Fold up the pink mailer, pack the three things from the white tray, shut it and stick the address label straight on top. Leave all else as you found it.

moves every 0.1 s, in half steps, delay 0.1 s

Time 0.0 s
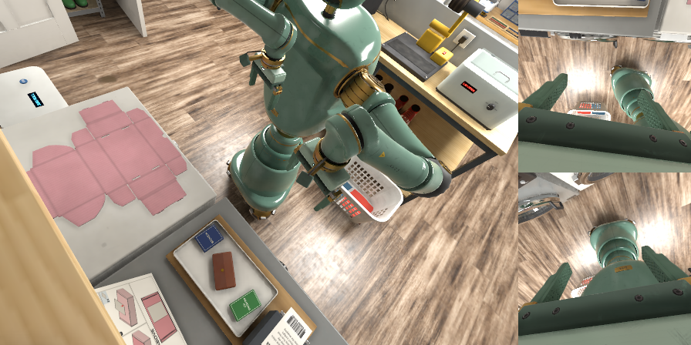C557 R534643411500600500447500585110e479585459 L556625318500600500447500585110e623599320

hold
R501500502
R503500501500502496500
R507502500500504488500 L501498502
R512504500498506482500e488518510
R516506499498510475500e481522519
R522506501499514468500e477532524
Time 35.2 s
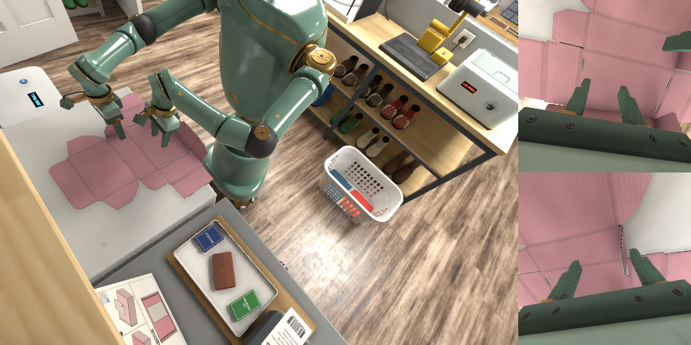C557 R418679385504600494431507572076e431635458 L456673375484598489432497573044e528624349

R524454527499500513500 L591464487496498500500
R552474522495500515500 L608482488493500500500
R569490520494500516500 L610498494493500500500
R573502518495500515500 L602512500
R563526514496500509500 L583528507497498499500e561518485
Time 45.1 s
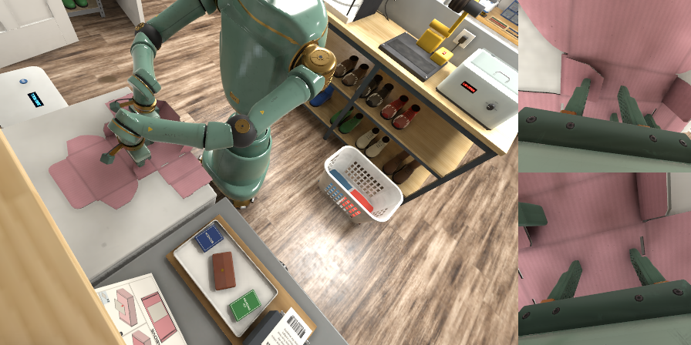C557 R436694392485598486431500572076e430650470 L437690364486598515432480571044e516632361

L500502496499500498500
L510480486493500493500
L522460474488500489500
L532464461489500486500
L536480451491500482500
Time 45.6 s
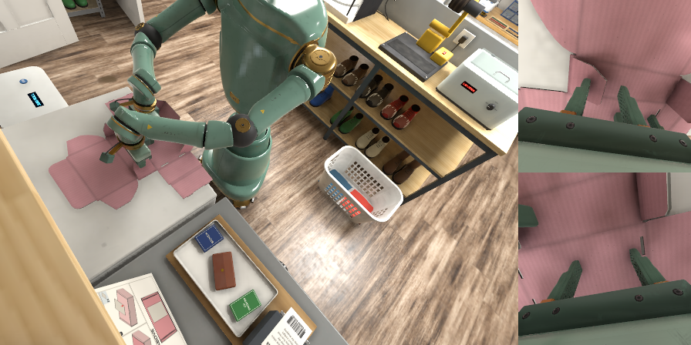C557 R436694392486598486431500572076e430649470 L439687362490599510432486572044e517629360

L532496449494500480500
L525504453495500482500
L512506471497500488500
L502504489
hold
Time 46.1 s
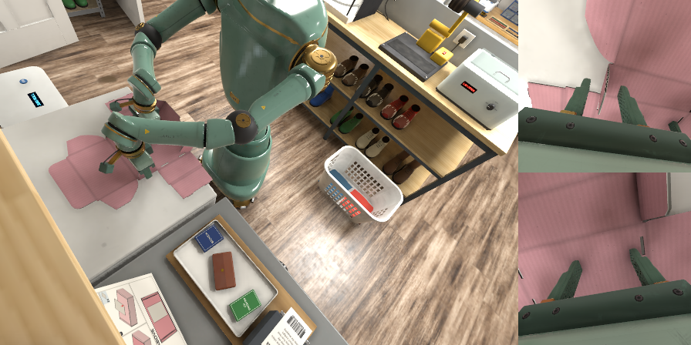C557 R436694392486598487431500572076e430649470 L447685350505600505431500572044e516626360

hold
hold
hold
L498504501
hold
hold
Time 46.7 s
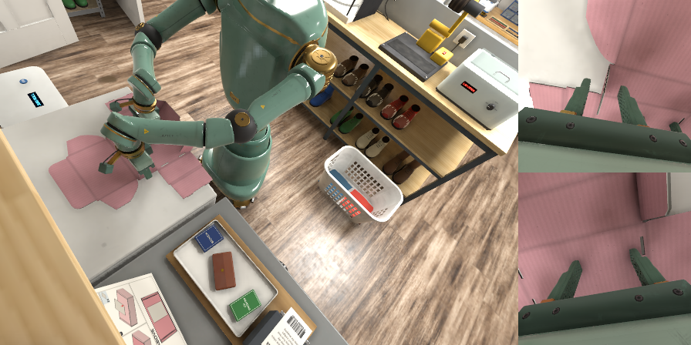C557 R436694392486598487431500572076e430649470 L447685350505600504431500572044e515626360

hold
L494500499502502499495
L493500500
L494500502500502500495
hold
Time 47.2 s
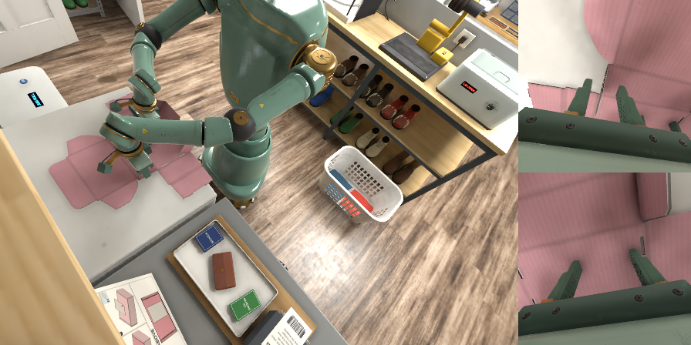C557 R436694392486598487431500572076e430649470 L446685351506600505431500573034e514626361

L499502498500500500495
hold
L497502499500500500495
hold
L497502499502500499495
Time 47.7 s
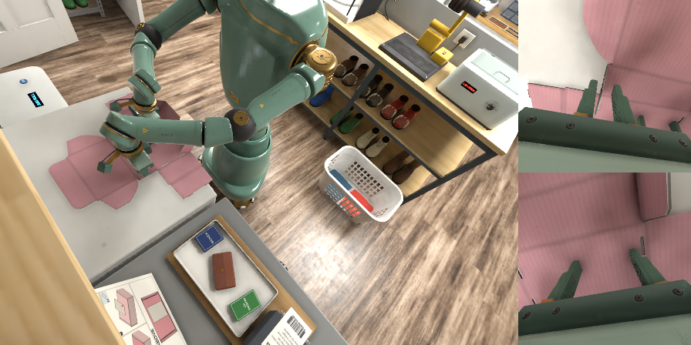C557 R436694392486598487431500572076e430649470 L446685351505600505432500573024e514626361

hold
L499502498500500500495
hold
L499502498500500500495
hold
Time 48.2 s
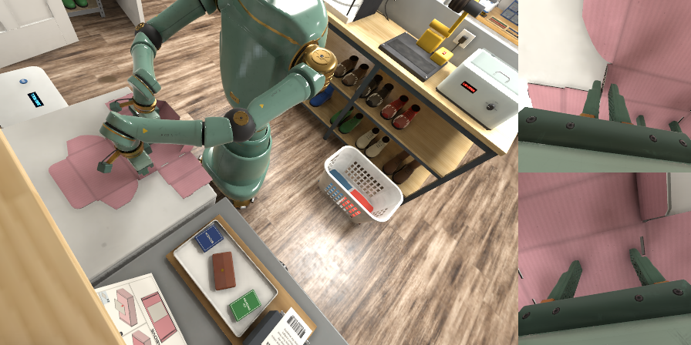C557 R436694392486598487431500572076e430649470 L446685351505600505432500573008e514626361

L502496503497500502497
L513486513493500507500
L523482521492500510497
L526486526492500510500
L528488530494502509500
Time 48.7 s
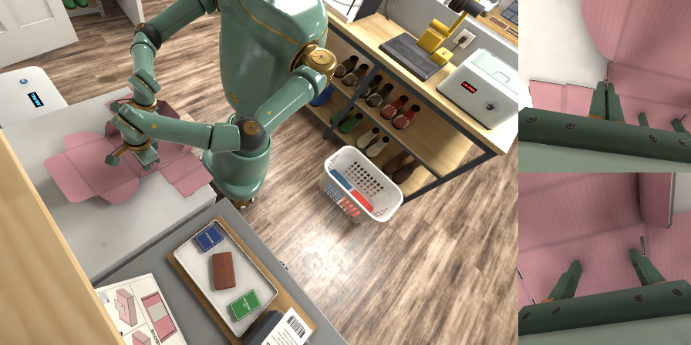C557 R437694392486598487430500571076e430649470 L449683353499600498431501572002e521626355

L530492533494502509504
L531500535495504508500
L531508535496504505500
L529518534498504504504
L528528532497504502500
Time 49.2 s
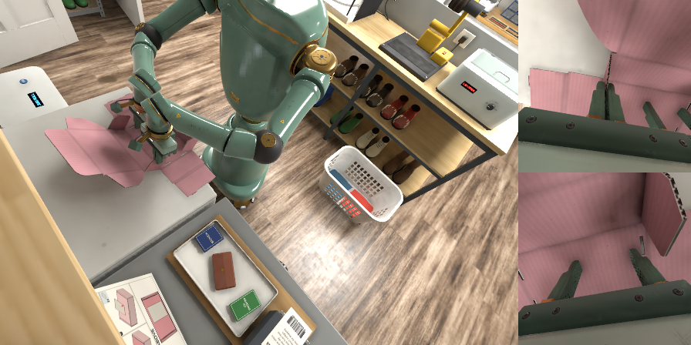C557 R437694392486598487429500571076e430649470 L457681360487598488430500572003e533627347

L524538530497504502500
L522544527497504502500
L516548521502504496500
L509546514510504486500
L503540508512502485500
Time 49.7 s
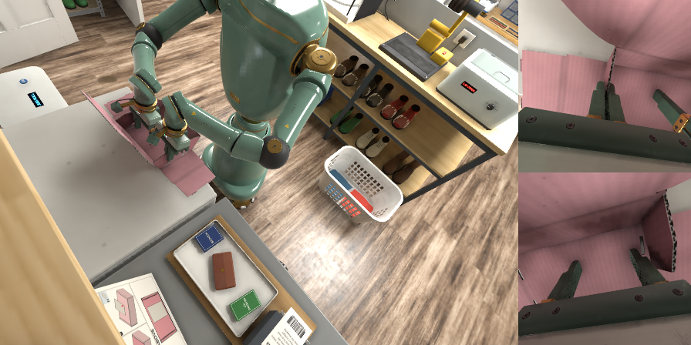C557 R437694392486598486429500571076e430650470 L463686366484597485431500572003e538630345

hold
hold
hold
L493518497
L497520502503498498500
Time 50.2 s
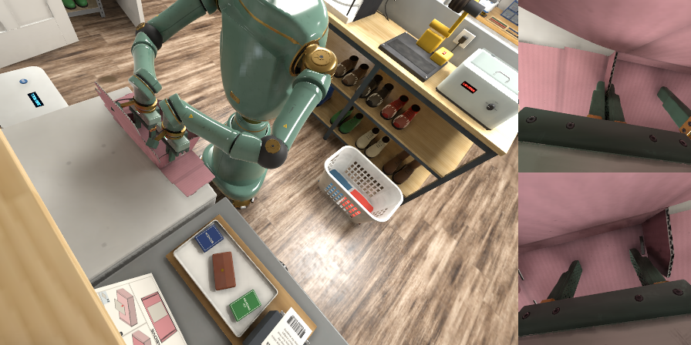C557 R437694392486598486430500571076e430650470 L464688367488599488431500572003e537631346

L502522506503494498500
hold
L499516503
hold
L498512501502500496500
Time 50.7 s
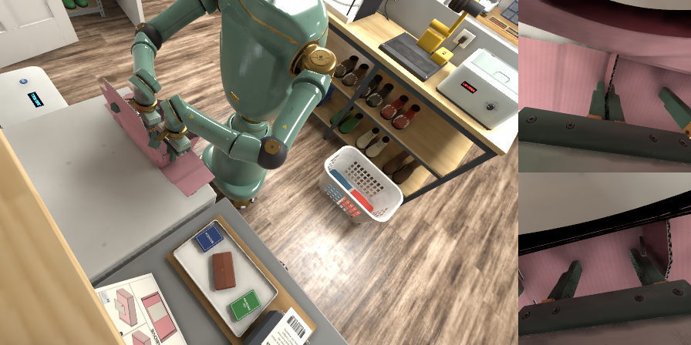C557 R437694392486598486430500571076e430650470 L464690368488599488429500570003e537632346

hold
hold
R497490507 L497506499
R499452510503502501500 L497502499
R503416508501498502500 L498500497
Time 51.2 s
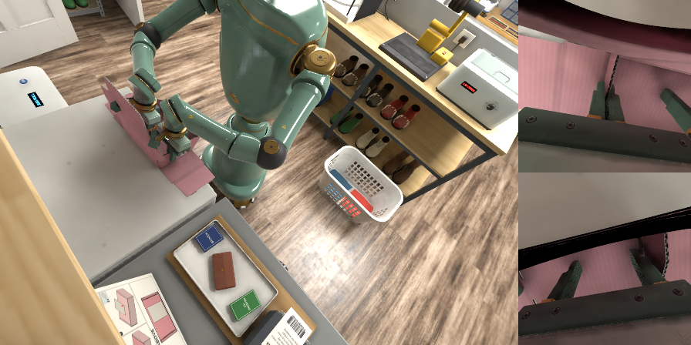C557 R437692393486598488430499571076e430649470 L464690368489599488429500570002e537632346

R505404511
R505412518500498500500
R503424524502492499500
R502448529507468500500 L500502500
R503472534512444500500e488492519
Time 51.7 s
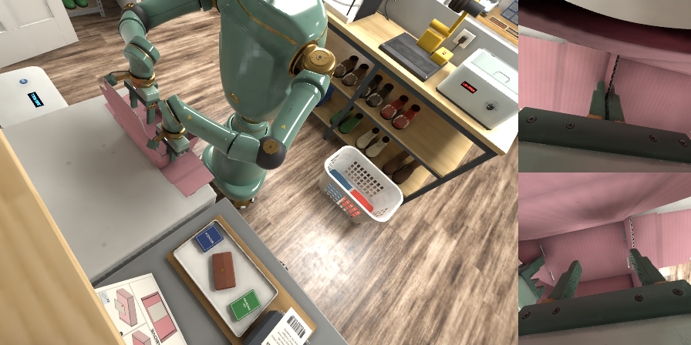C557 R438670398486598487426498567076e423635470 L464690368490599489429500570002e537631346

R500486538513434499500e492508524
R502494541513430499500e493510526
R501498542512430500500e492508529
R501500542512432500500e494510528
R499506539512432500500
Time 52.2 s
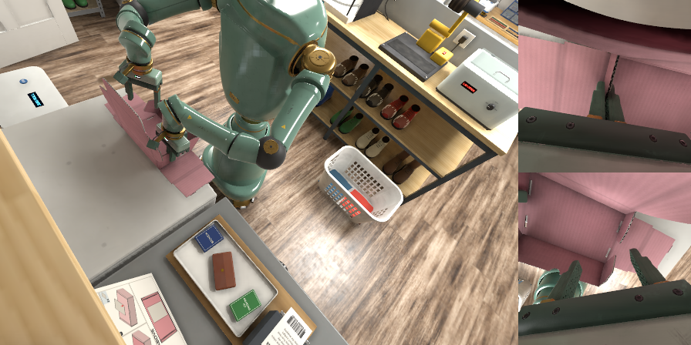C557 R438667408493599491401494510076e420636477 L464690368490599489429500570002e537631346

R498512534511430498500e493504523
R499518529511430498500
R499520522508432497500e498506515
R502524518508432497500e505516511
R502526515508434497500e505518508
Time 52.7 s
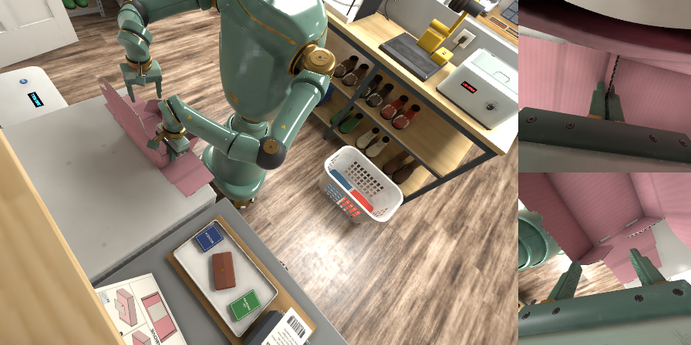C557 R437671416498600497414497448076e419638483 L464690368490599489429500570002e537631346

R501516509505458497500e503510505
R499506503
hold
hold
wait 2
R504498502
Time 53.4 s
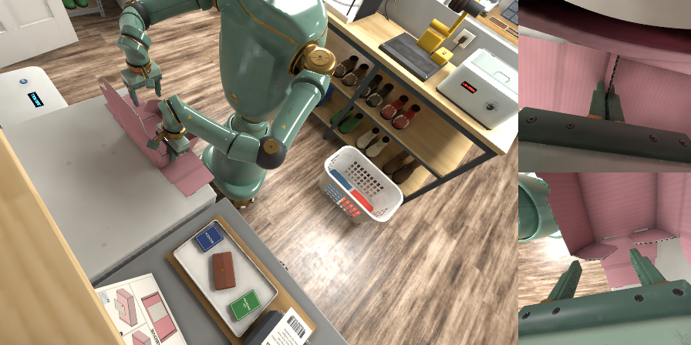C557 R437674417500600500430500429076e419640484 L464690368490599489429500570002e537631346

hold
hold
hold
R503510501
R503518501
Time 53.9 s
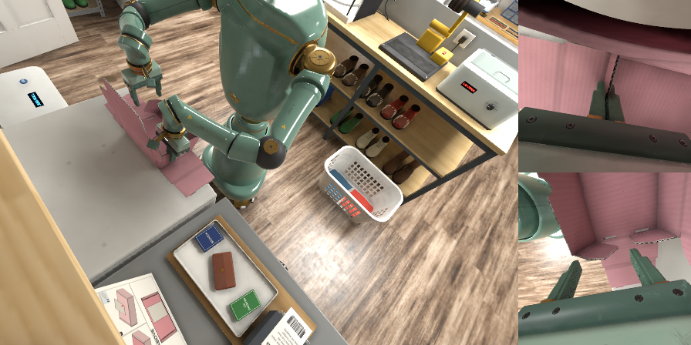C557 R437674417500600500430500429076e419640484 L464690368490599489429500570002e537631346

R504520500498502501500
R502520496
R495510492
R486500485
R481498481
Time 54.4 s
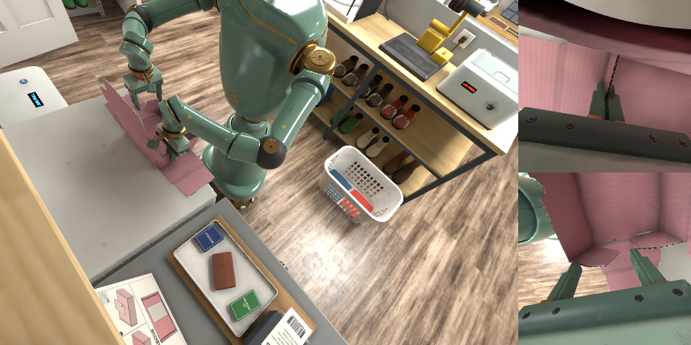C557 R437678416500600499429500429076e421644484 L464690368490599489429500570002e537631346

R481500481
R480502480
R480506480
R482510483
R484514486e512516490
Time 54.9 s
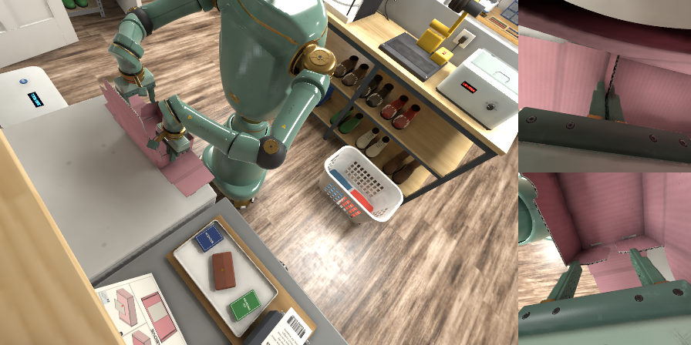C557 R432678411501600500429500429076e422643480 L464690368490599489429500570002e537631346

R489518493e513522494
R494522499
R497524499
R498524501
hold
hold
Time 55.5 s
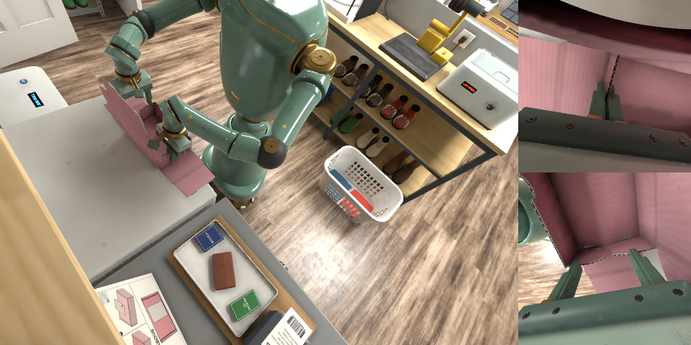C557 R431679410501600499429500429074e423645478 L464690368490599489429500570002e537631346

L497502499500500500514
L497502499500500500512
hold
hold
R501526502
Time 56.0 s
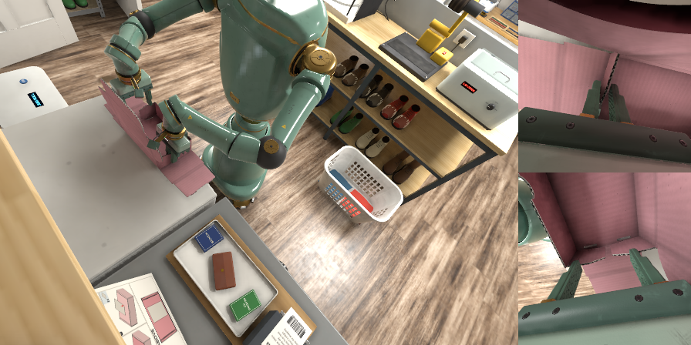C557 R430678409500600499429499429075e423645478 L464690368490599489429500570014e537632346

hold
R502526503
hold
L498480501
L500444504
L510426501503500501500
L525432494507500500500
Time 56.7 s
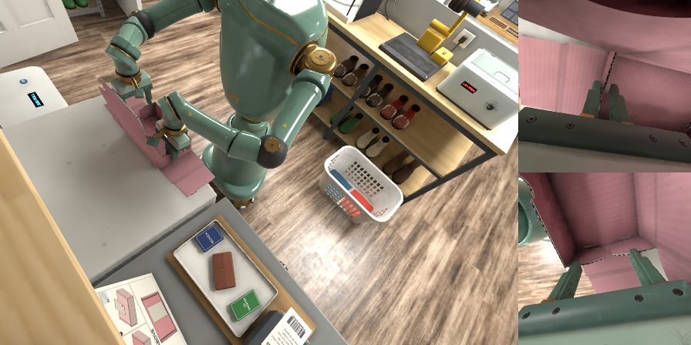C557 R430678409500600499429499429075e423645478 L464684368489599489429500570014e537628345

L552456481514502503500
L585484465522502505500
L606506459530502507500
L610514461533502507500
L602524464530502507500
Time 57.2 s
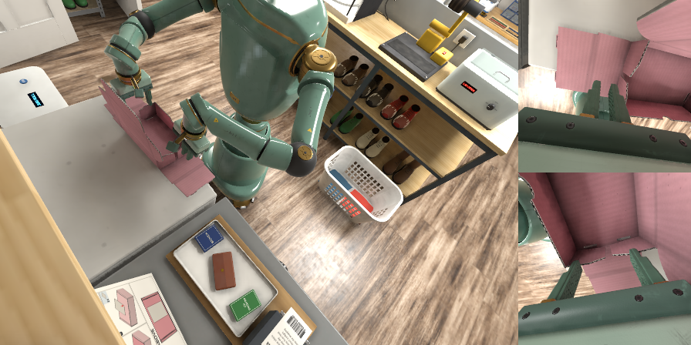C557 R430678409500600499429499429075e423645479 L481675362485599504430486570014e559625338

L589542465524502508500
L575560465519500512500
L564572462516500514500
L546560468512500511500
L523530483
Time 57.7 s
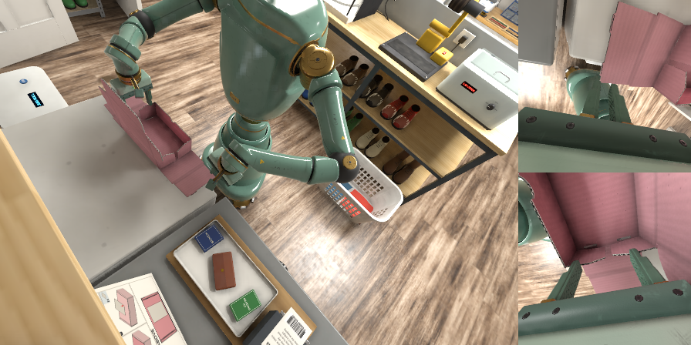C557 R430678409500600499429499429075e423645478 L504687353475593525433464566014e590629340

hold
hold
hold
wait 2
L497498499
hold
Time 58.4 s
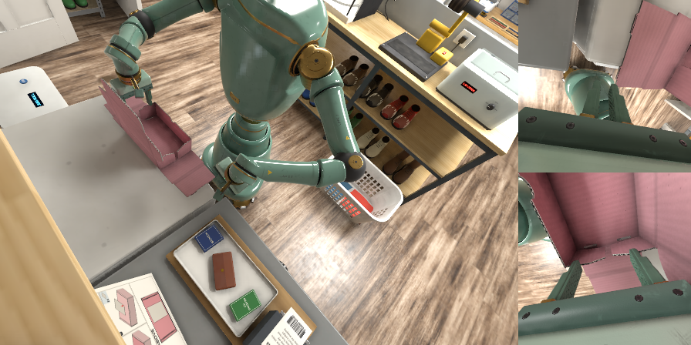C557 R430678409500600499429499429075e423645478 L507691351472592527434461565014e594629342

hold
hold
R501524502 L493522504
L489542509
R499524503 L486544511
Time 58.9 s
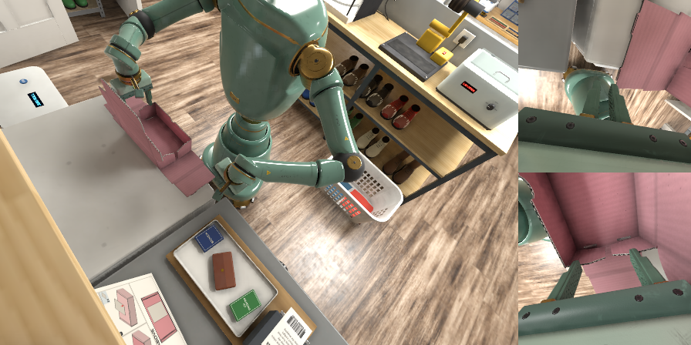C557 R430678409500600499429499429075e423645478 L507694352473592527434461565014e593630342

L486532511500500500500
L488504510
R499524503 L490478506
L489460509
L484454512501500502500
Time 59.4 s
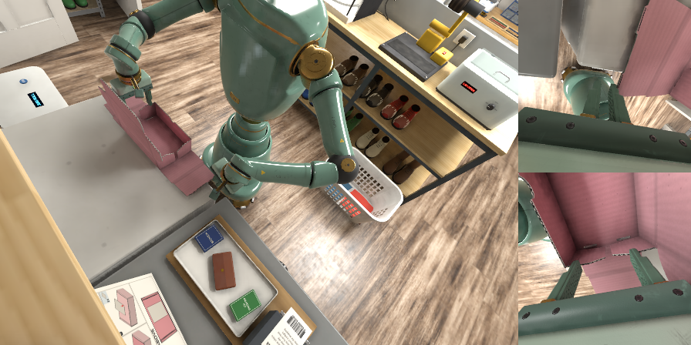C557 R430678409500600499429499429075e423645478 L505696354473592527434462565014e591632342

L477446519503500505500
L468442528503498508500
R499524503502500499500 L461446536500496512500
L456452539501496516500
L453464542503494519500
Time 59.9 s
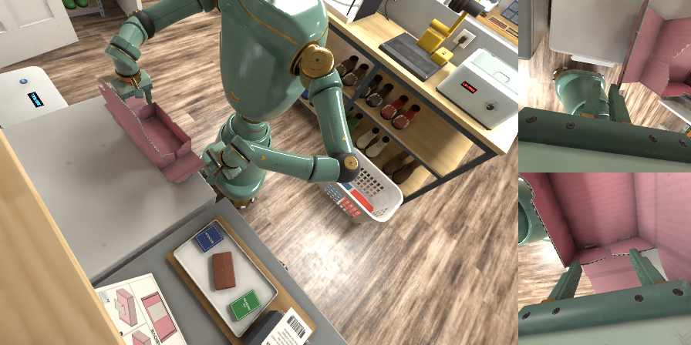C557 R430678409500600499429499429075e423645478 L498681360466590526436457563014e589629340

L456482539502492522500
L478520521501492523500
L500554500499492522500
L511572488499492517500
L510578486500494512500
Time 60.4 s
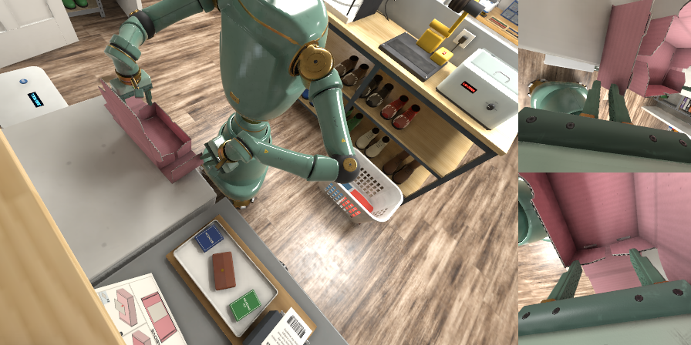C557 R430678409500600499429499429075e423645478 L493685366447582524441445559014e592633342

L501572494499496506500
L495560503
L488538510
L486514511500500500500
L488492510
